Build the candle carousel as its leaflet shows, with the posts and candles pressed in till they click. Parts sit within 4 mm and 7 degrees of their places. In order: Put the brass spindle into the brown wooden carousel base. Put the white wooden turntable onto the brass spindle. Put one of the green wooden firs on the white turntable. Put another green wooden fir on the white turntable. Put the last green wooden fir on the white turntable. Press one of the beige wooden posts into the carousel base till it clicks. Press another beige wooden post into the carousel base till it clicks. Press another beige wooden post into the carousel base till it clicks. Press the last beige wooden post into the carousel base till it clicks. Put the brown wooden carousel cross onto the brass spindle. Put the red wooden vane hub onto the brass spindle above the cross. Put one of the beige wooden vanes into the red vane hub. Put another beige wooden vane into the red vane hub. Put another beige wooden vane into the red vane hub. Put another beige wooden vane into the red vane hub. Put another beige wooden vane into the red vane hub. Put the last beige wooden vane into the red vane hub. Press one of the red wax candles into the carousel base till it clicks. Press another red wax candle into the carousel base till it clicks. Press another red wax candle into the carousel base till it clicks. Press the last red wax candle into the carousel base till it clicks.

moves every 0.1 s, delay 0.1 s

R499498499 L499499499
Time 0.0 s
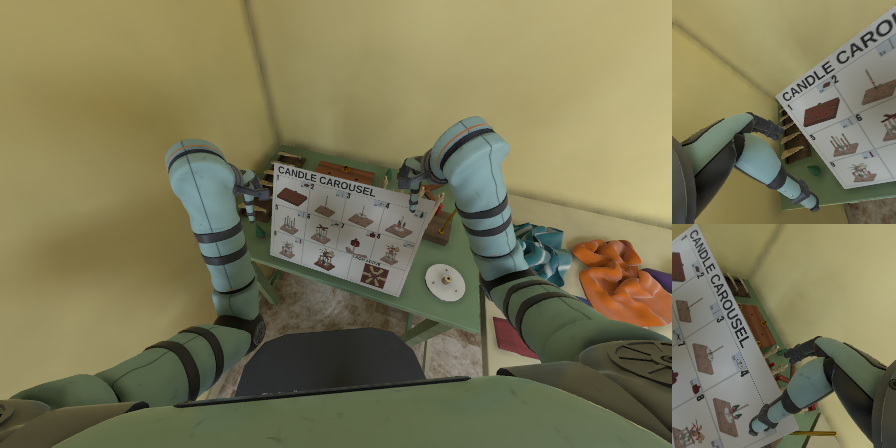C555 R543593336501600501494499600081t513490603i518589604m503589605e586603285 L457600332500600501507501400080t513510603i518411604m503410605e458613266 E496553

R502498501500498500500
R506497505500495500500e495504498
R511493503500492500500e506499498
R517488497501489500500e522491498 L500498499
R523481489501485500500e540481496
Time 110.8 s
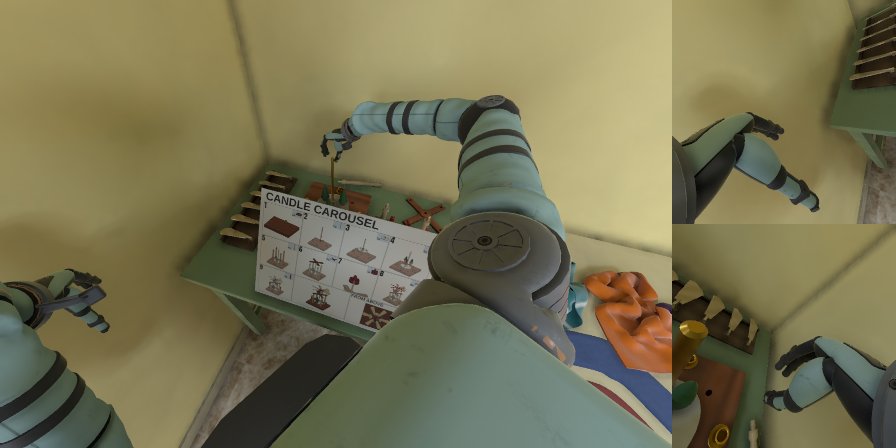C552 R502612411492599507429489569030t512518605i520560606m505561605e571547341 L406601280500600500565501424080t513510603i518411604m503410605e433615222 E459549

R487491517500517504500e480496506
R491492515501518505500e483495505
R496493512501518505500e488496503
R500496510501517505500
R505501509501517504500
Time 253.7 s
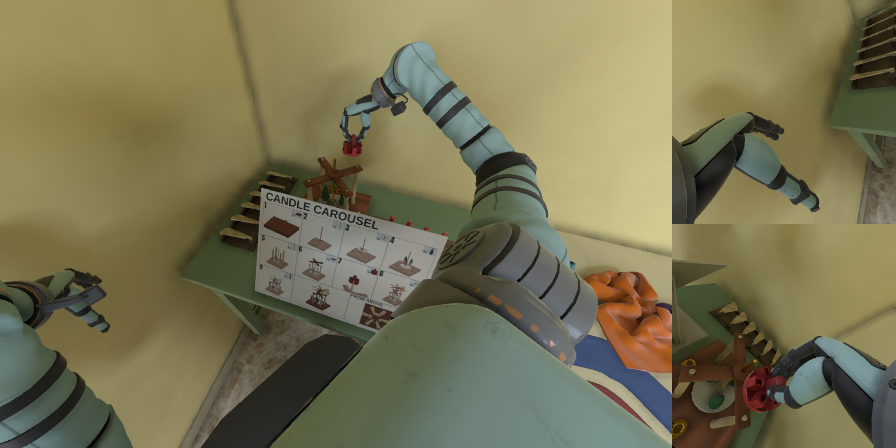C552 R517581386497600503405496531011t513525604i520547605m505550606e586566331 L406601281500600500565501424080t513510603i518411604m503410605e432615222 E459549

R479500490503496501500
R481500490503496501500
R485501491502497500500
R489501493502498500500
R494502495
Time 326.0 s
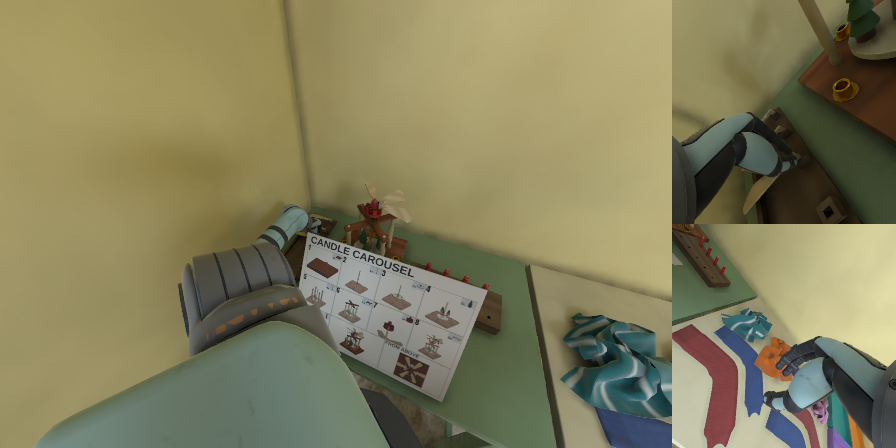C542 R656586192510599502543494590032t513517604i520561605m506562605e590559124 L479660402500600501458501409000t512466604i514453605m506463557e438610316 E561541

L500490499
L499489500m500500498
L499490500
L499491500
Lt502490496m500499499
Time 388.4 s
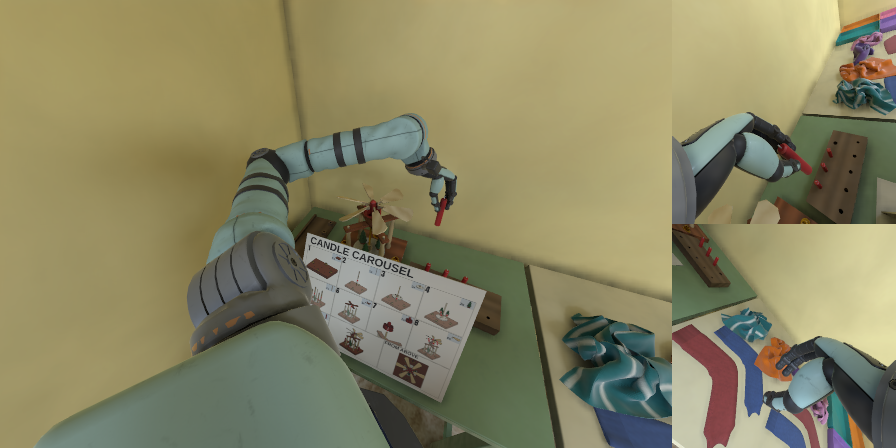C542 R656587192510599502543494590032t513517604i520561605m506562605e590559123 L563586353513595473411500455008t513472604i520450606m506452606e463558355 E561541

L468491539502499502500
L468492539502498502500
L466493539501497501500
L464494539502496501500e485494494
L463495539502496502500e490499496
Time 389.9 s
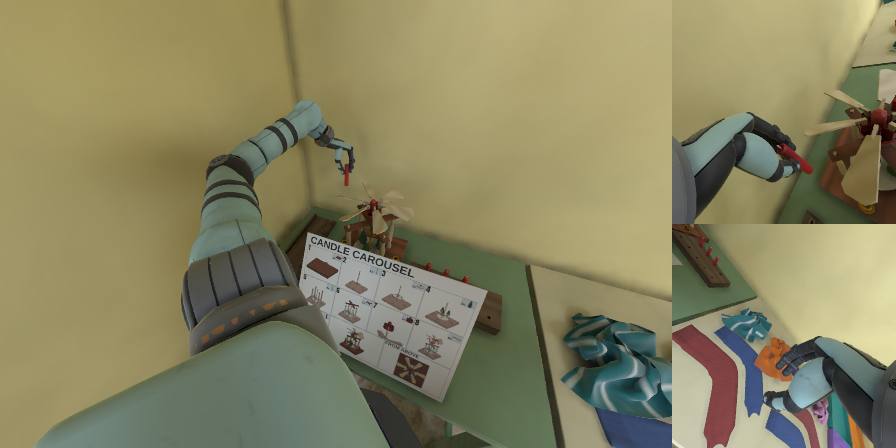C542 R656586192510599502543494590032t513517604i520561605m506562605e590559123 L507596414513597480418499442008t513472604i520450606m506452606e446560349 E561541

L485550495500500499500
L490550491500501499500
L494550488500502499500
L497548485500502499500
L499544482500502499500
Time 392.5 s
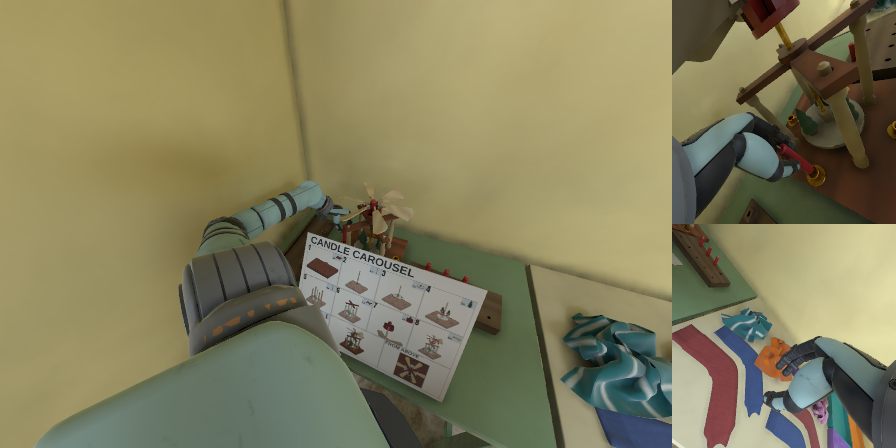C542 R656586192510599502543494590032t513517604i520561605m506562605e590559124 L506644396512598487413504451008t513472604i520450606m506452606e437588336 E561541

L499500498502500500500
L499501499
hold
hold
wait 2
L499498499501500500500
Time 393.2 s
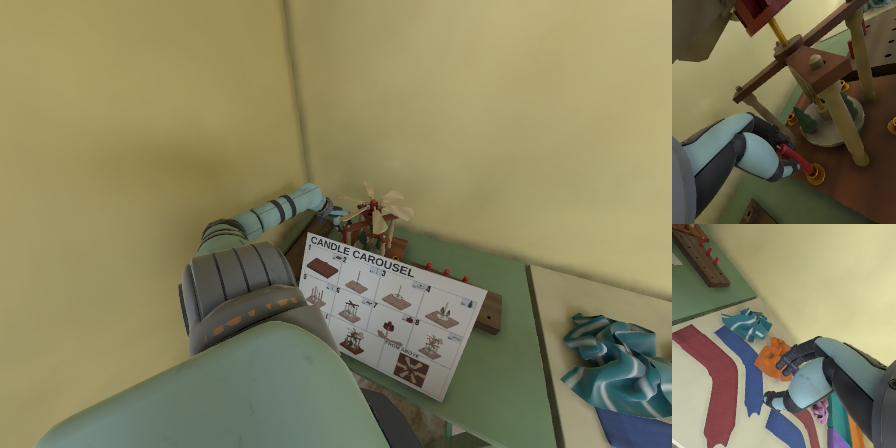C542 R656586192510599502543494590032t513517604i520561605m506562605e590559124 L506645396512599489413505451008t513472604i520450606m506452606e437589335 E561541

hold
hold
L500500500
L500502500
L500503500
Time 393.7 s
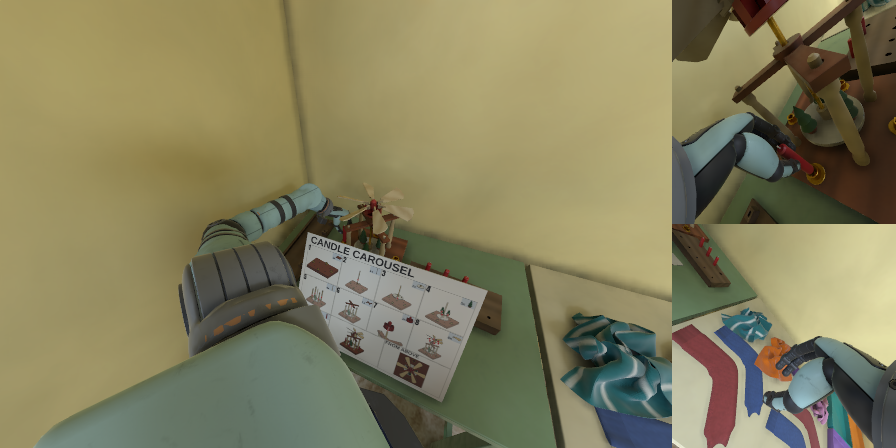C542 R656586192510599502543494590032t513517604i520561605m506562605e590559124 L506645396512599490413505451008t513472604i520450606m506452606e437589335 E561541

L500503500
L499503499
L499503499
L499503499
L499502499
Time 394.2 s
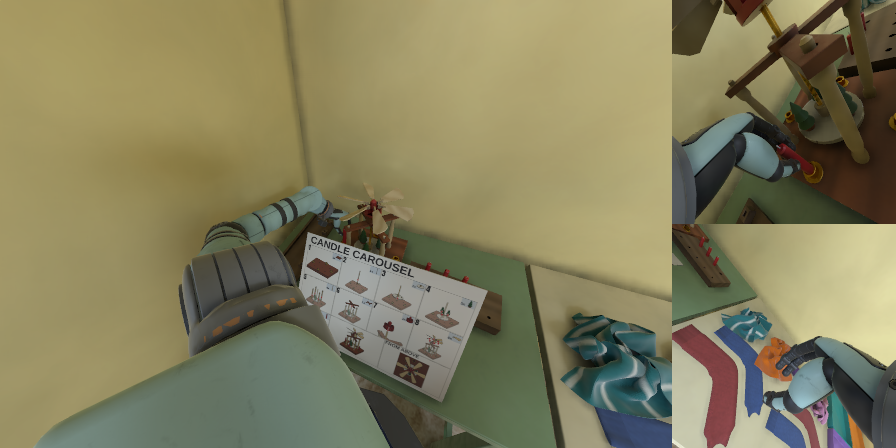C542 R656586192510599502543494590032t513517604i520561605m506562605e590559124 L506648396512599490413506451008t513472604i520450606m506452606e438591334 E561541

hold
hold
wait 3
L499499499t500496499i500503499m500503499
L499500499t500495499i500504499
L499503499
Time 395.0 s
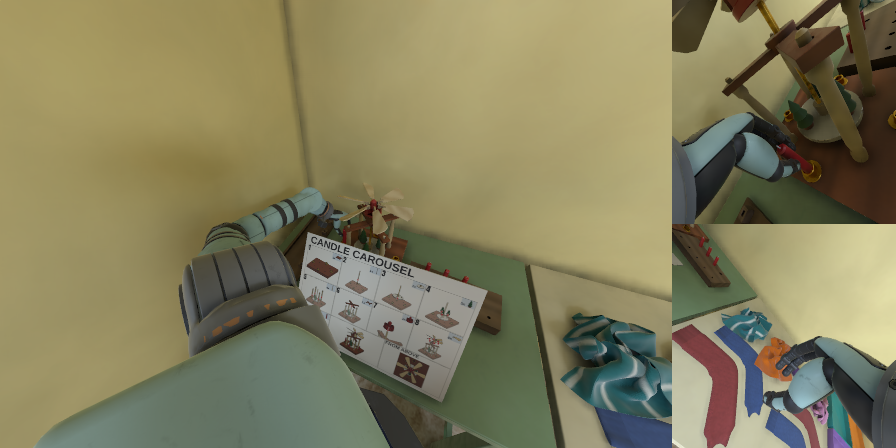C542 R656586192510599502543494590032t513517604i520561605m506562605e590559124 L506649396512599490413505451008t513472604i520450606m506453606e438591334 E561541

L500505499
L500503499m499502499
Lt501494499
Lt501493498
Lt501492498i499503499m500502499
Lt501493498
hold
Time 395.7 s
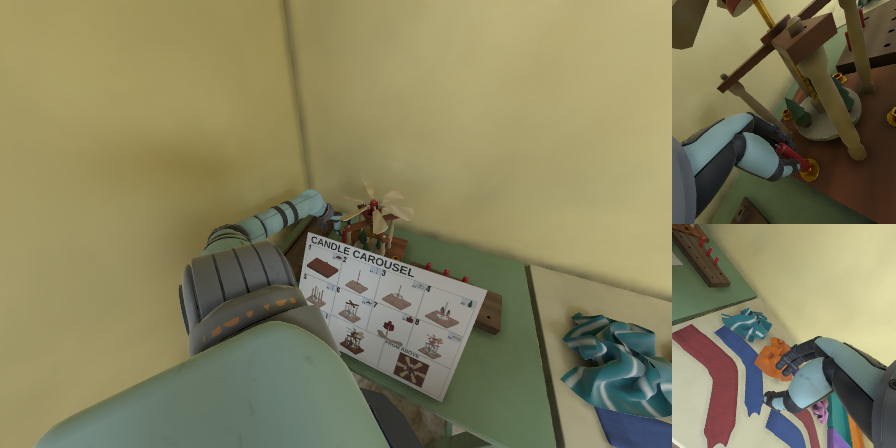C542 R656586192510599502543494590032t513517604i520561605m506562605e590559124 L506651396512599490413506451007t513472605i520451605m505454605e439593334 E561541

hold
L500498500t500494499m500501500
L500495500t500495499
L500493500i499503499
L500492500i499502499m500501499
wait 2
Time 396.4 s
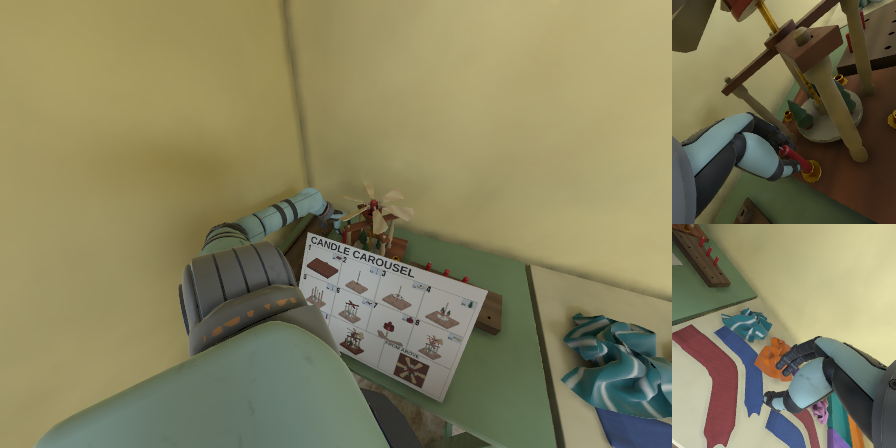C542 R656586192510599502543494590032t513517604i520561605m506562605e590559123 L506649396512599490413505451008t513473605i520451605m505454605e438591334 E561541

Lm500499500
hold
L499497499
Lm500502499
Lt501496499m500502500
Lt500499500i500501500m500501500
Lt500501500i500499500m500499500
Lt500501500m500498500
Lt500502500i500498500m500497500
Lt500503500i500497500m500496500
Lt500505500i500494500m500492500
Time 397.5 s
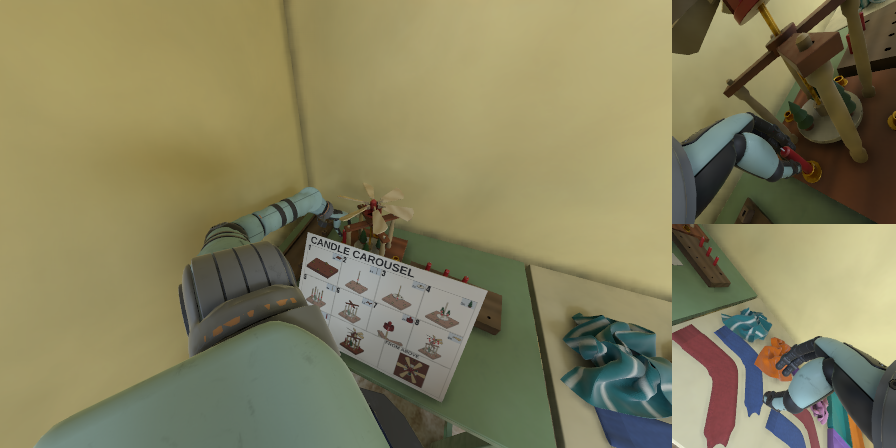C542 R656586192510599502543494590032t513517604i520561605m506562605e590559124 L506648396512599490413506451011t513475605i520449605m505452605e438591334 E561541

Lt500506499i500493500m500490500
Li500494500
Lt500502499
hold
hold
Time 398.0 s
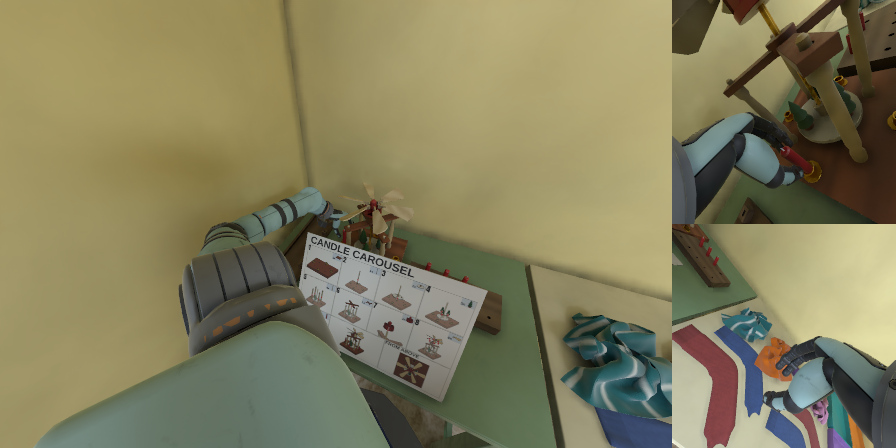C542 R656586192510599502543494590032t513517604i520561605m506562605e590559124 L506648396512599490413505451027t512481604i520441605m505441605e438591334 E561541

L499497500
L498491502
L497484503
L497479504
L497478504
L498486502
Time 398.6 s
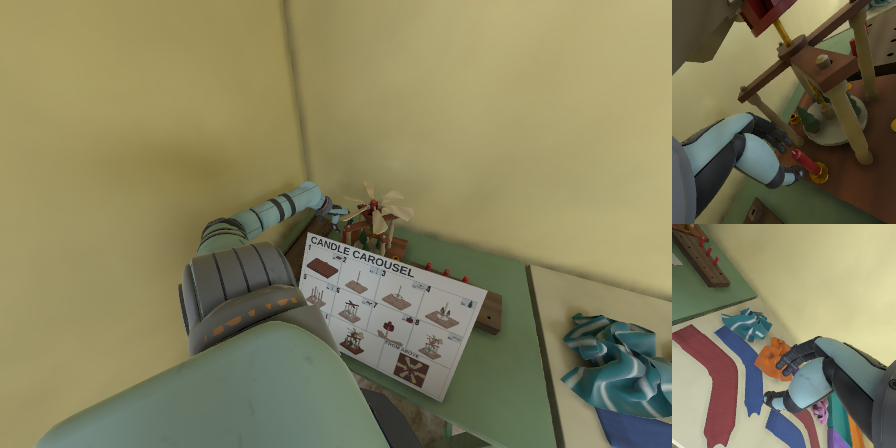C542 R656586192510599502543494590032t513517604i520561605m506562605e590559124 L505643397512599490413506451027t512481604i520441605m505441605e437588335 E561541

hold
L499498500
hold
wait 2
R499498499503501502500t500503500m500499500 L494498508499498500500
R500498499505503505500t500511498i499495499m500495499 L488496516499496500500
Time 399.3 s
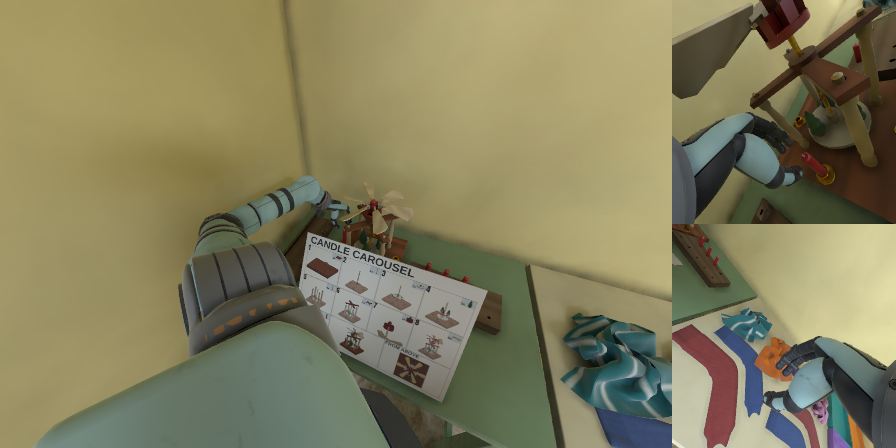C542 R656586192510599502543494590032t513517604i520561605m506562605e590559124 L504640398512599490413505451027t512481604i520441605m505441605e436586336 E561541

R500498500507505508500t500503500i500499500m500499500 L487491520498494501500
R499498500509506510500t501511498i499494500m500495499 L488485520498493501500
R500498500510506511500t500496501i500500501m500500501 L491474518498496501500
R500497501510507511500 L494462516499501501500
R500496502511508511500 L499453514500505500500
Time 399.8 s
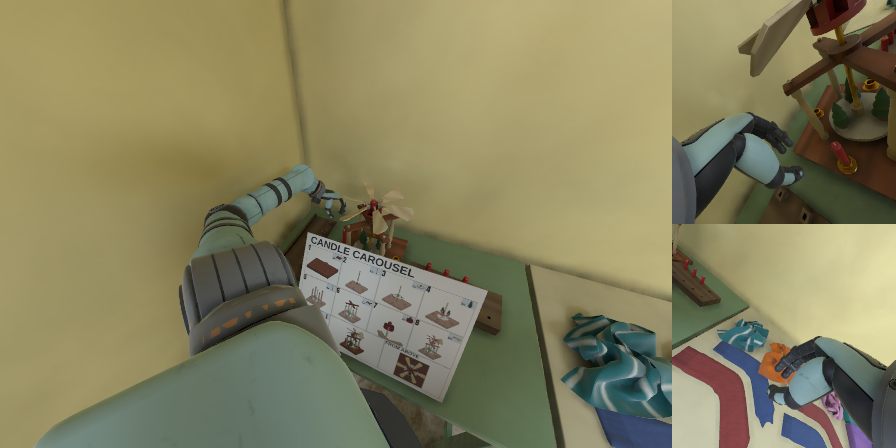C542 R656586193495599516552489584019t514526603i519557605m506557605e590560124 L499633408512598487417502444027t512481604i520441605m505441605e439582340 E561541

R499496502511508511500 L505448511501509499500
R499496503511507512500 L511448507502512499500
R499496505510508512500 L517449504502513500500
R498495506510509511500 L523454500502512501500
R497495506510509511500 L528460495502511502500
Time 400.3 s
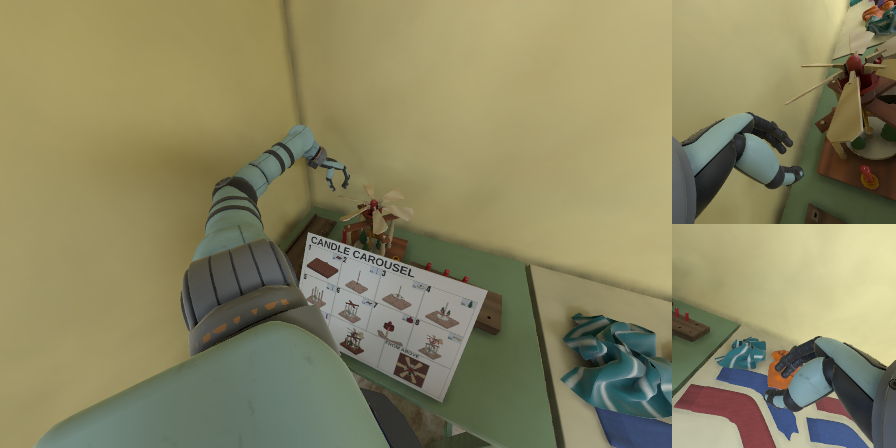C542 R656584196478590537567487573026t513520604i520558606m506559606e591562124 L503607414510599487409504459027t512481604i520441605m505441605e447569348 E561541

R497495507510509511500 L536466489502509502500
R497494508510509511500 L542471484502508503500
R497494509510509510500 L545477480502506503500
R496495510510510510500 L545482477503504503500
R495493512510510510500 L544487474503502502500
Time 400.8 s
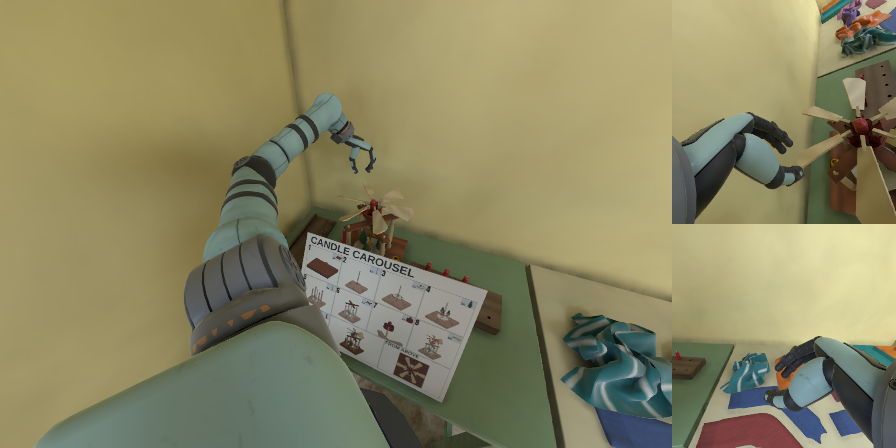C542 R654581201469577556580489559026t513520604i520558606m506559606e589564123 L521591409503599489403500474027t512481604i520441605m505441605e458561353 E561541

R494492512510510510500 L543490471503500501500
R493491514510511510500 L540491466503498501500
R493490516510510509500 L537490462502496500500
R493490517509509507500 L534491459502494499500
R494490519507508505500 L531491456502492499500
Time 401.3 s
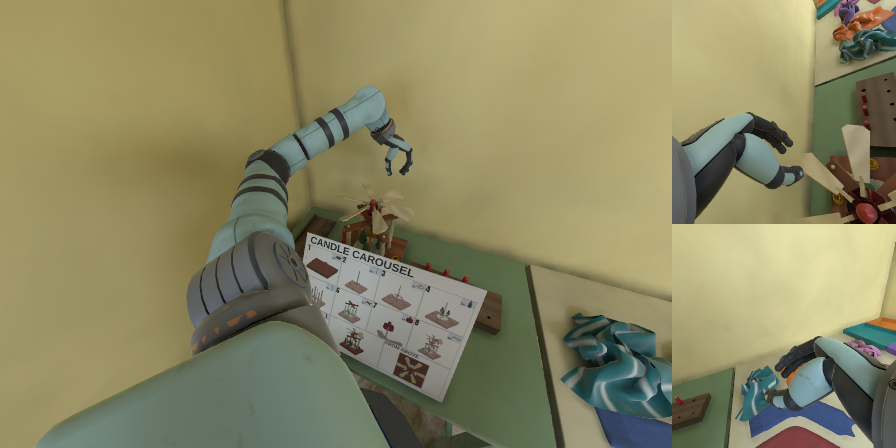C542 R651577210469557576592498539026t513520604i520559606m506559606e587563121 L546584392498600495404497474027t512481604i520441605m505441605e464559355 E561541

R494489519505505504500 L527491454502492498500
R495490517504503503500 L524492453502493498500
R497493510 L521493454501494498500
R498497503 L518493457501496498500
L514493465500498499500
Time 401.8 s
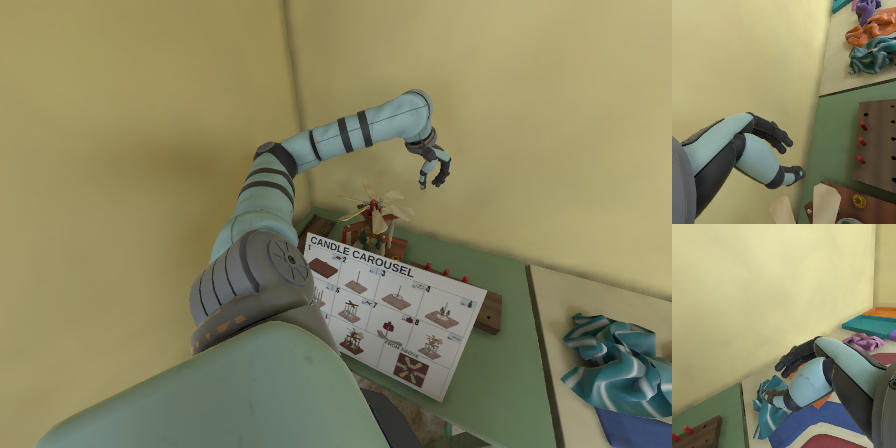C542 R649572220473548584595501530026t513520604i520559606m506559606e588560122 L561580367500600500408500460027t512481604i520441605m505441605e469556356 E561541

L510494475500499500500
L504497487
L500498495
hold
hold
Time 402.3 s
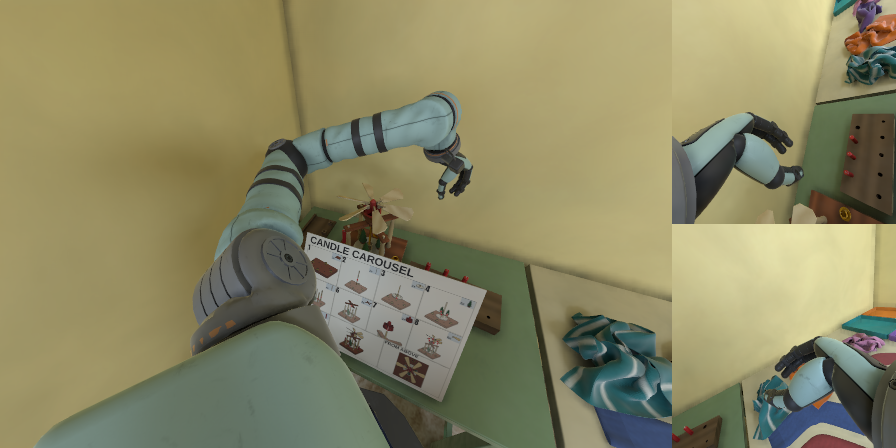C542 R649572220473548584595501530026t513520604i520559606m506559606e588560122 L566579356500600501409501458027t512481604i520441605m505441605e474555357 E561541

L499499500
hold
hold
R500499498 L500499500
hold
hold
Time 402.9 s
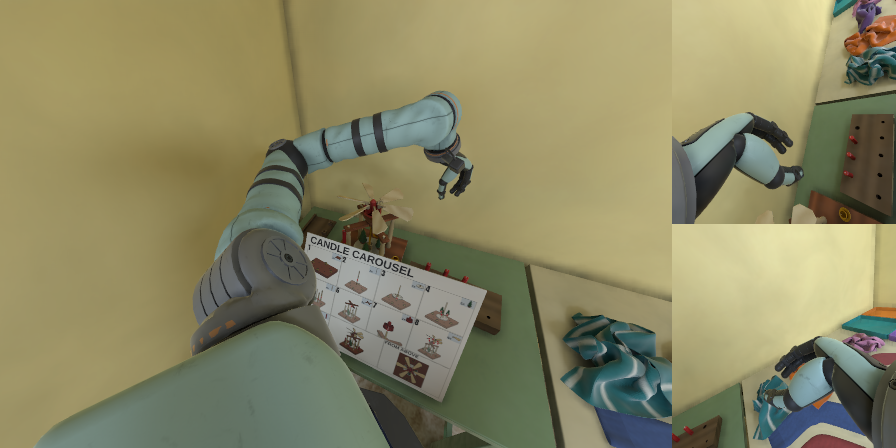C542 R649572220473548584595501530026t513520604i520559606m506559606e588560122 L566579356500600500409501458027t512481604i520441605m505441605e475555357 E561541

hold
E494499
E475497
E445493
E412489
E384485
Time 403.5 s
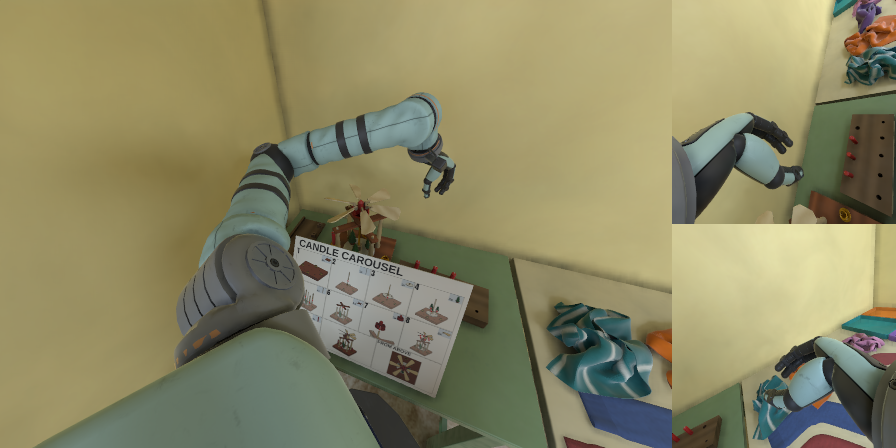C542 R649573233465548581592501539026t513520604i520559606m506559606e598560130 L554579361500600500414501450027t512481604i520441605m505441605e463555354 E556540

E363482
E352481
E350481
E360482
E379484
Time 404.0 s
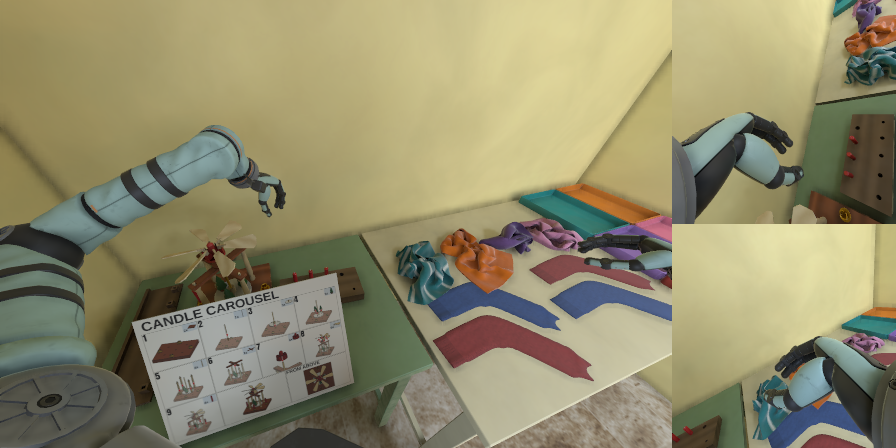C538 R616574319424548544550501586026t513520604i520559606m506559606e636562205 L463580364500600501461501408027t512481604i520441605m505441605e395557304 E519536

E407488
E441493
hold
hold
hold
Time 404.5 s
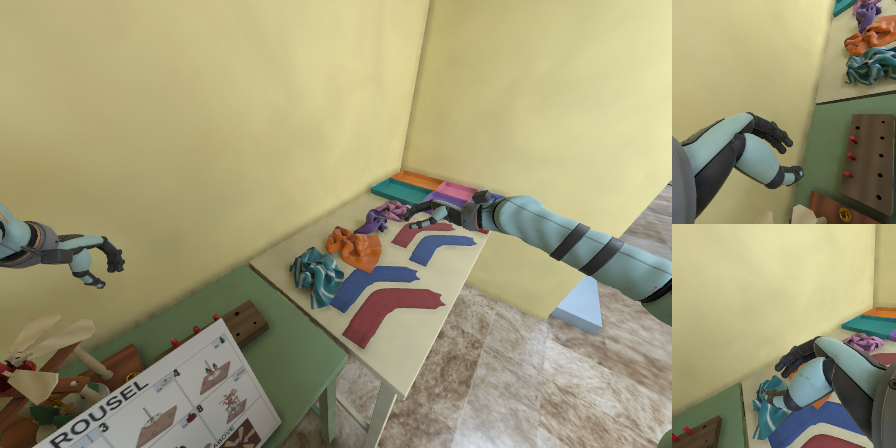C534 R548576364412548496496501600026t513520604i520559606m506559606e626564279 L395582321500600501516501401027t512481604i520441605m505441605e370558233 E486532

hold
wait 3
B500499502
B500498509
B500496518
B501494526
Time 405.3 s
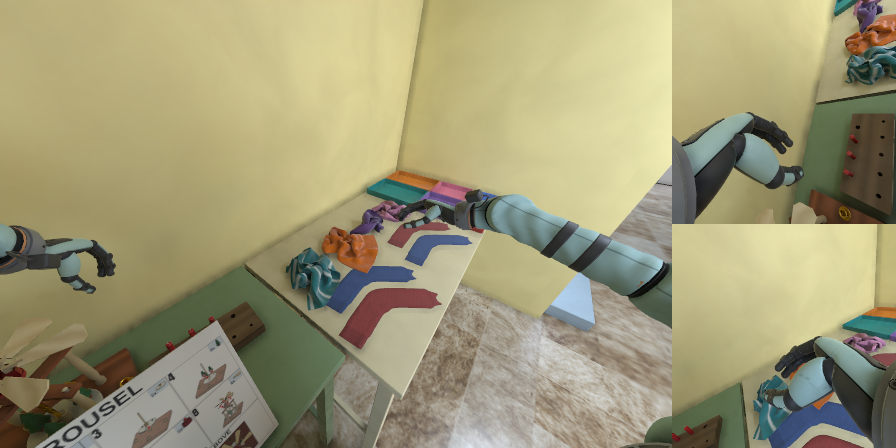C534 R547576365412548495495501600026t513520604i520559606m506559606e626564281 L394582319500600501517501402027t512481604i520441605m505441605e370558231 E486532

B501492534
B501490542
B502489549
B502487555
L500499499 B502486561
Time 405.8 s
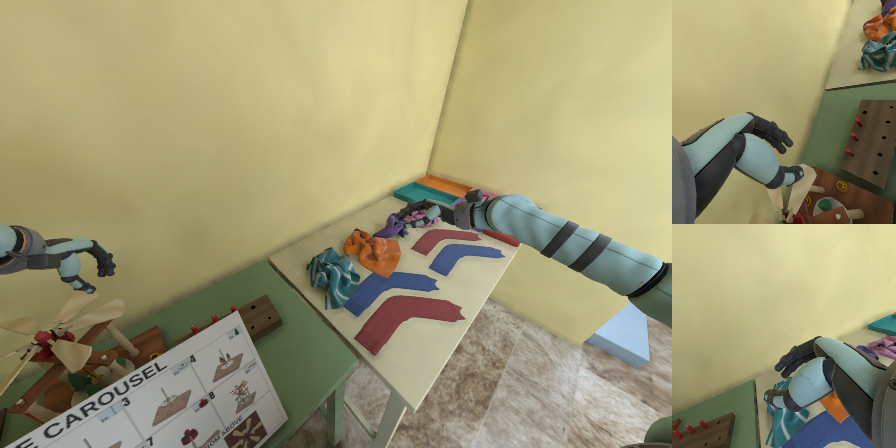C534 R547576365412548495495501600026t513520604i520559606m506559606e625564284 L394582319500600501517501402027t512481604i520441605m505441605e370558229 E486532

B502485567
B502483572
B503482575
B503482577
B503482579
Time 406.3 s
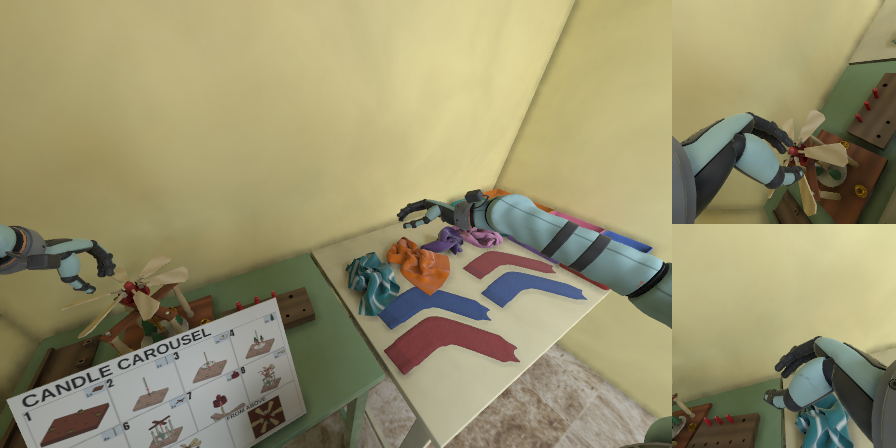C534 R547576365412548495495501600026t513520604i520559606m506559606e626564281 L394582319500600501517501402027t512481604i520441605m505441605e370558231 E486532

B503482581
B503482581
B503481580
B503482578
B502483575
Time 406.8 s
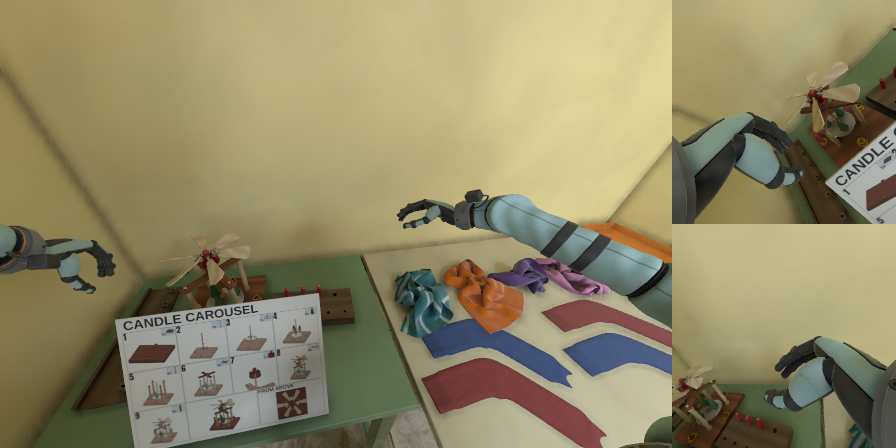C534 R547576365412548495495501600026t513520604i520559606m506559606e625564285 L394582319500600501517501402027t512481604i520441605m505441605e370558227 E486532

B502484571
B502484567
B502485563
B502487557
B502489550
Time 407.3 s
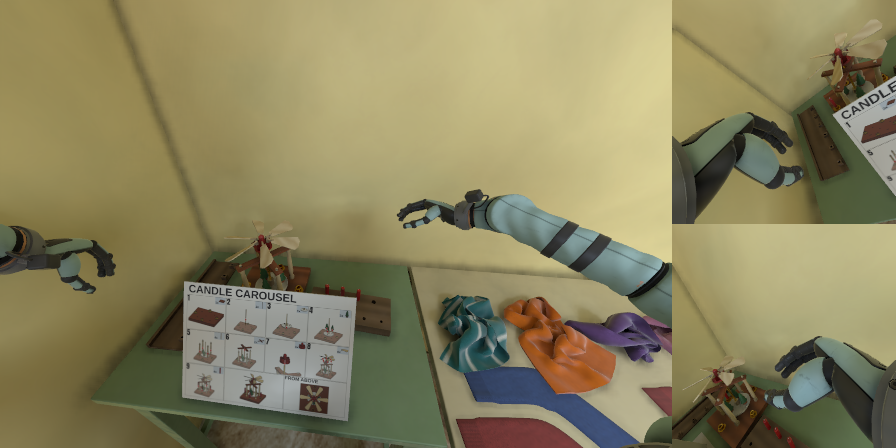C534 R547576365412548495495501600026t513520604i520559606m506559606e625564281 L394582319500600501517501402027t512481604i520441605m505441605e369558231 E486532

B502490543
B501491536
B500493528
B500496519
B501498511
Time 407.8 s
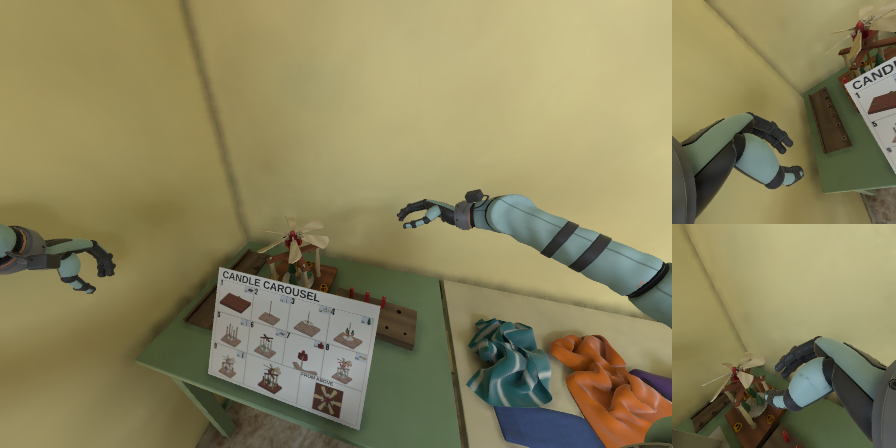C534 R547576365412548495495501600026t513520604i520559606m506559606e625564281 L394582319500600501517501402027t512481604i520441605m505441605e369558230 E486532

hold
hold
hold
hold
hold
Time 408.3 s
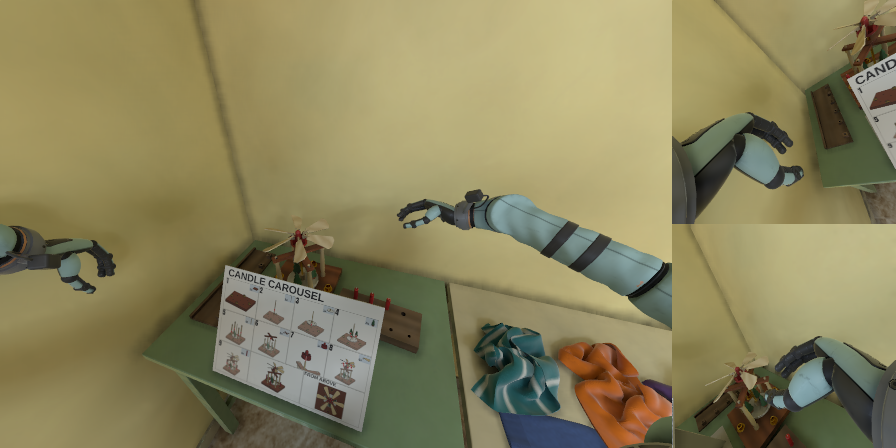C534 R547576365412548495495501600026t513520604i520559606m506559606e626564281 L394582319500600501517501402027t512481604i520441605m505441605e370558231 E486532

R501499498 L501499499
R500503499e499506501 L500503499e500501501
R499508500e499512502 L499508499e499503499
R499512500e500517502 L499513500e498507500
R500517499e500521502 L500517500e498512501
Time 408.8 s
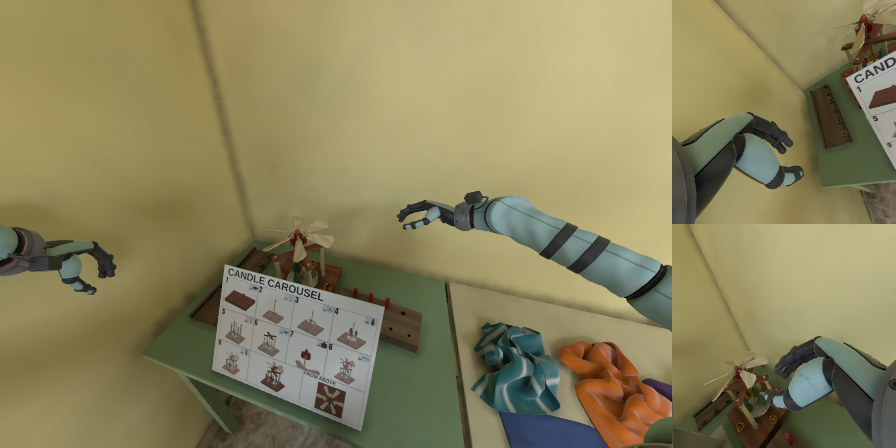C534 R547577365412548495495501600026t513520604i520559606m506559606e625565281 L394583319500600501518501402027t512481604i520441605m505441605e369558230 E486532

R500520499e500523502 L500520499e498515500
R500523499500500500500e500525502 L500523499500500500500e498516499
R500526499e500526502 L500526499e498518500
R500522499e500523502 L500522498e498518501
R500519499e500521502 L500519498e498517501
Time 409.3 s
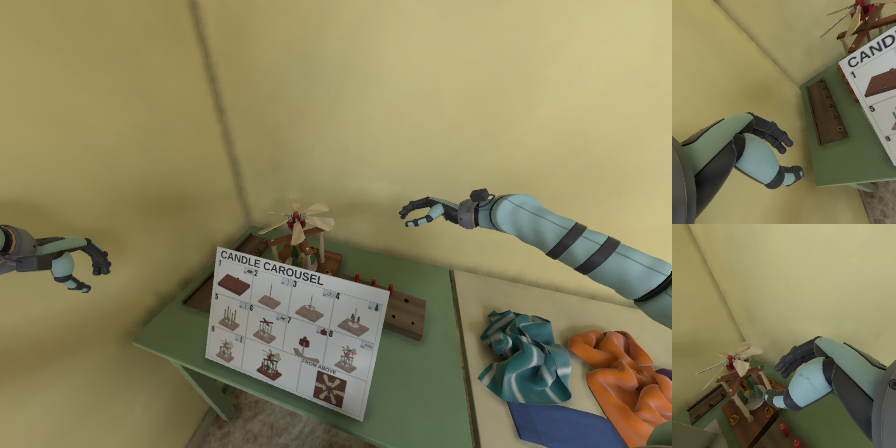C536 R548577360412548495495501600026t513520604i520559606m506559606e627565277 L395583315500600500517500402027t512481604i520441605m505441605e369553225 E486532

R500517499499500500500e500519502 L500517499e498515502
R500516499e501518502 L500516499e499514502
R500518499e501519502 L500518499499500500500e498516502
R500520499e501521502 L500520499e498517502
R500521499e501522502 L500521500e498517501
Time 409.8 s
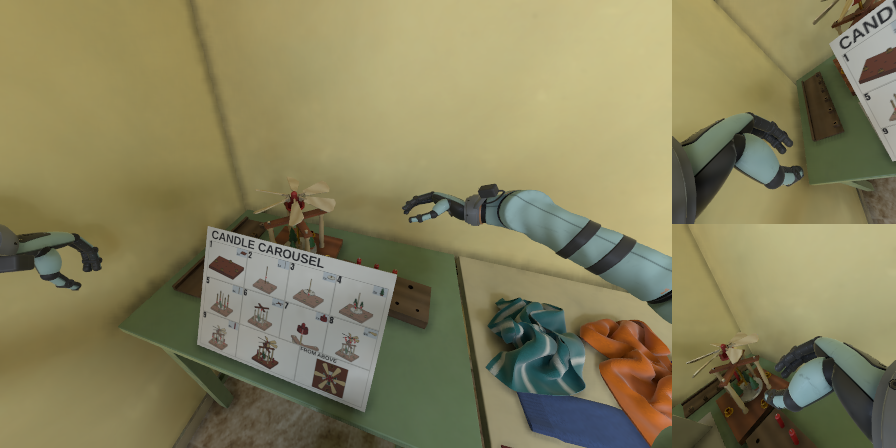C539 R549576355412548495495502600026t513520604i520559606m506559606e629562272 L396582309500600500517500402027t512481604i520441605m505441605e370549220 E486532

R500520499e501522502 L500521499e498517501
R501520499e501522502 L500520499e498517500
R500521498e501523502 L500521499e498517501
R500521498e501523502 L500521498e499517501
R500521499e500524502 L500521498500500499500e500516501
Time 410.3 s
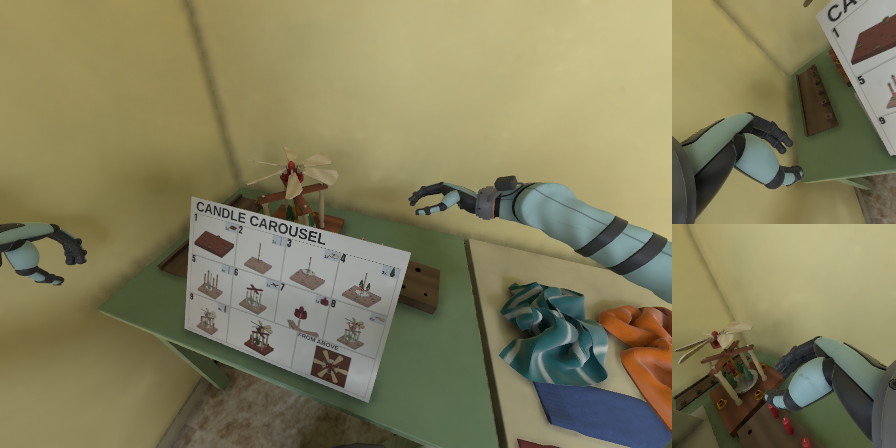C542 R551573348412548495495502600026t513520604i520559606m506559606e632560264 L398579303499600499517500401027t512481604i520441605m505441605e371543213 E486532

R500519499e500524502 L500519499e499514500
R500515498e500521502 L500515499e500512501
R500516498e500522502 L500516498e501511500
R500519498e500527503 L500520498e502511500
R500519499e500531502 L500520499e503509499
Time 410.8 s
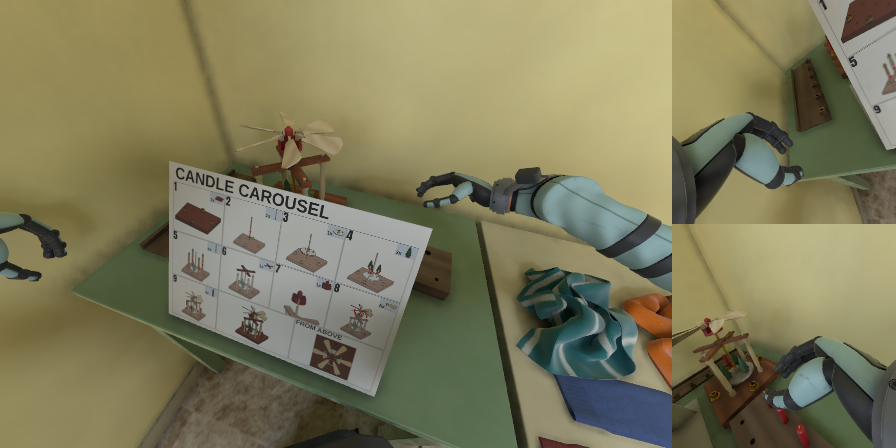C546 R554569338412548495496502600026t513520604i520559606m506559606e634556256 L401575294500600499517499401027t512481604i520441605m505441605e373533204 E486532

R500517498e500531502 L500517498e505505498
R501512498e500528502 L500512498501500500500e508499497
R501507497501500501500e500523502 L500507497e510495497
R500503497e499515502 L500502497e508495498
R500499497501499500500 L500499497
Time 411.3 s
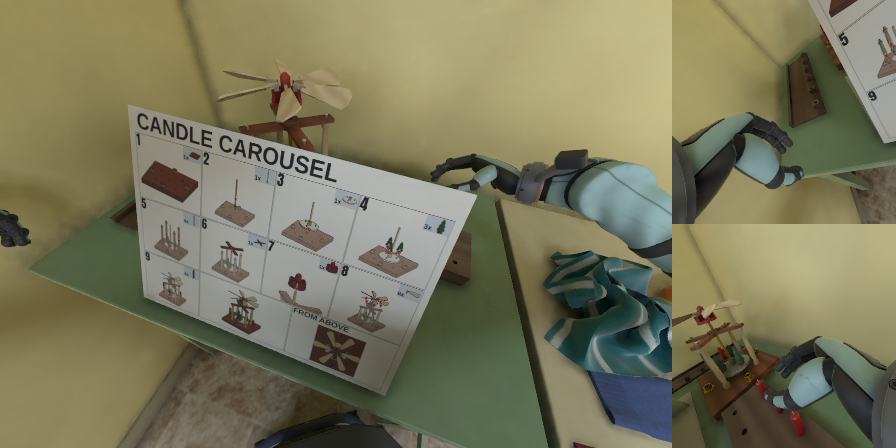C550 R557562330412548496496502600026t513520604i520559606m506559606e637556247 L403568286500600500516500401027t512481604i520441605m505441605e379517194 E486532

hold
R499499498500500500500
L499501499500500500500
R500501500
Re500496501
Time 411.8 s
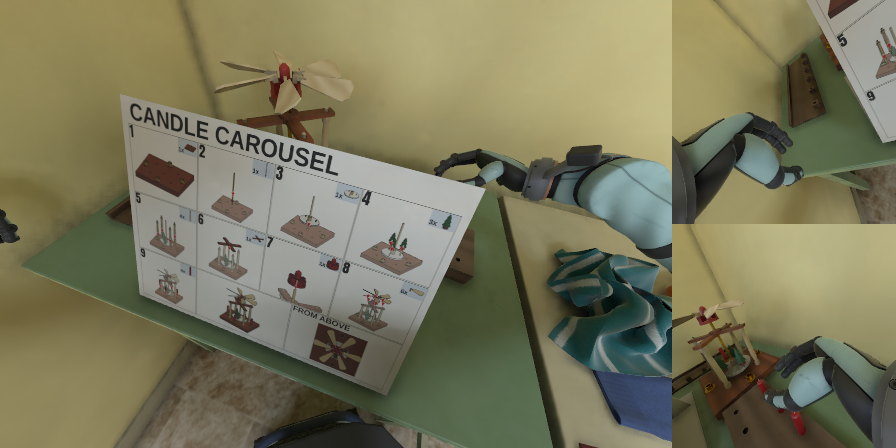C550 R557559328412548496496501600026t513520604i520559606m506559606e637555245 L404566285500600500516501401027t512481604i520441605m505441605e380514192 E486532

Re501483500
Re502475498
Re499473499
R500498499e498474501
Re498484502
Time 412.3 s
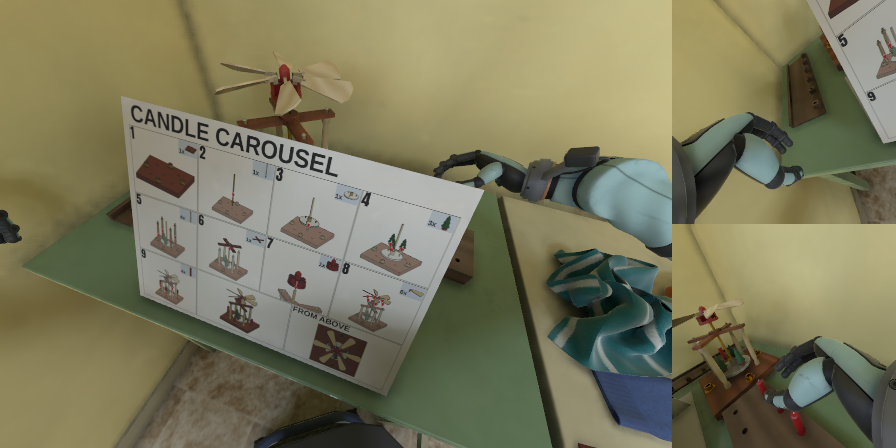C550 R557560328412548496496501600026t513520604i520559606m506559606e637546244 L403566285500600501516501401027t512481604i520441605m505441605e380514192 E486532

hold
hold
hold
R500507498
R501515498500501500500
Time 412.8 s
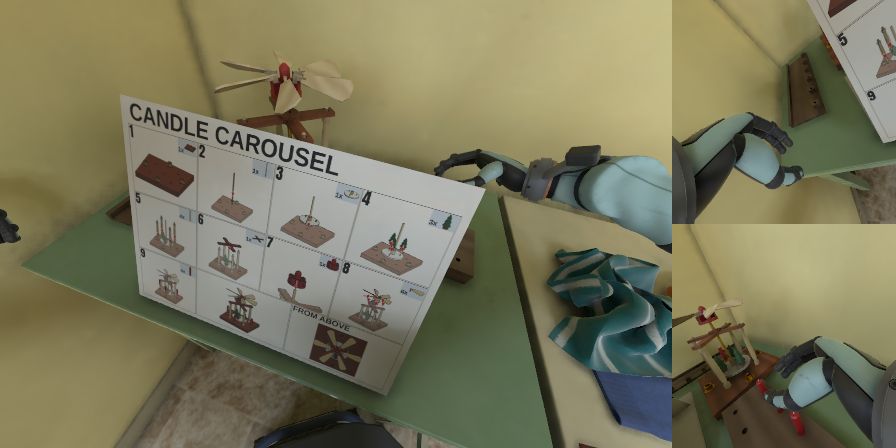C550 R557560328412548496496501600026t513520604i520559606m506559606e637542244 L403566285500600500516500401027t512481604i520441605m505441605e380514192 E486532

R502520499
R502522498500501500500
R502519498
R502514498500501500500
R502507498
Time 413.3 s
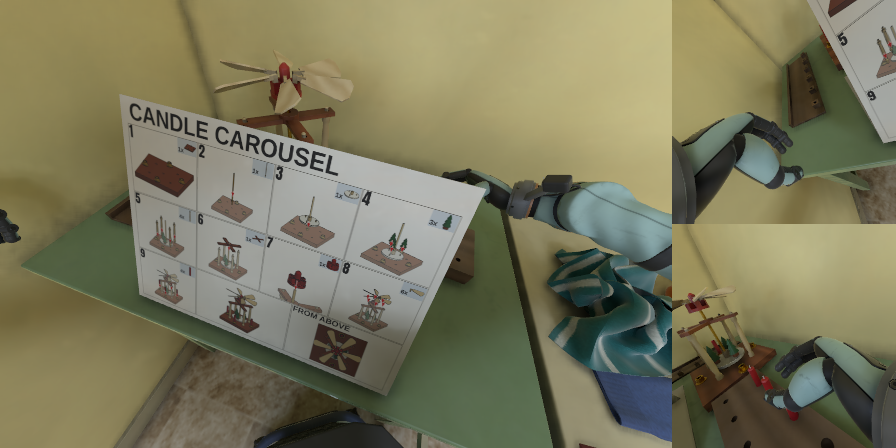C550 R558571328412547497498501600026t513520604i520559606m506559606e637546243 L403566285500600500516500401027t512481604i520441605m505441605e380514192 E486532

hold
hold
hold
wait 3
R499498498
hold
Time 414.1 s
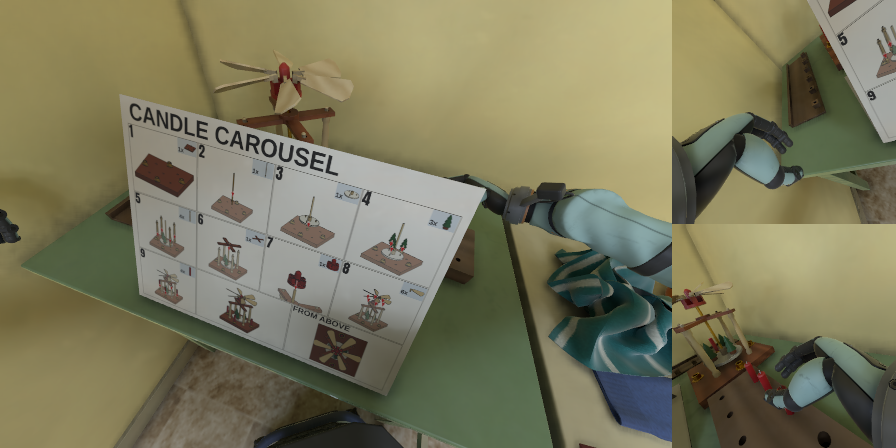C550 R558573328412548498498501600026t513520604i520559606m506559606e638547243 L403566285500600500516500401027t512481604i520441605m505441605e380514192 E486532

hold
hold
R500504499
R500511499
R500515499e500505504
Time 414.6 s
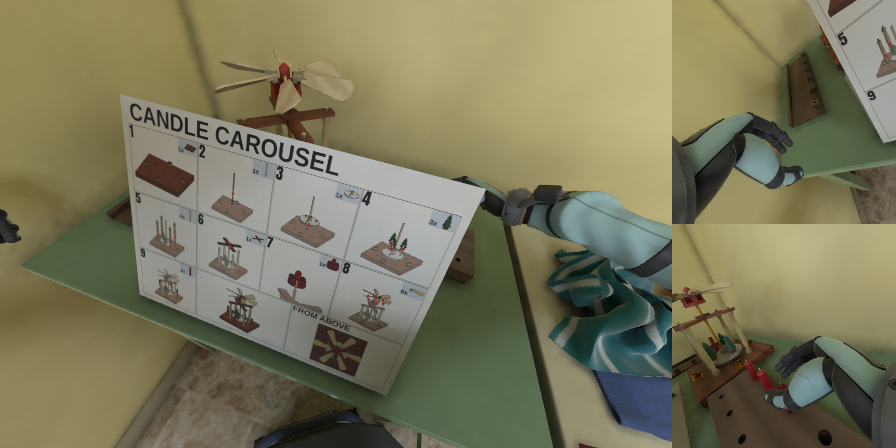C550 R558574328412547498498501600026t513520604i520559606m506559606e638547243 L403566285500600500516500401027t512481604i520441605m505441605e380514192 E486532

R500517499t500503500i500497500m500497500
R500514499t500505500i500494500m500494500
R501509499t500505500
R501504499t500504500i500494500m500494500
Rt500504500i500494500m500494500
